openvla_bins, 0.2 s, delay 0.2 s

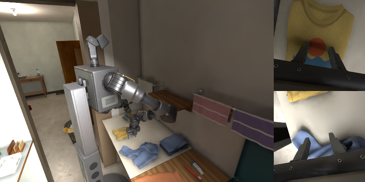R -40 399 1171, -9 81 57, 89 -19 41, 50. L -73 296 1676, 38 80 46, 46 27 -85, 50. Base. Camera 874, -5 -94 -33

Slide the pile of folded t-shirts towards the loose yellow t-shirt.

128 128 128 128 128 128 115 126 122 124 123 120 125 126 128 128 128
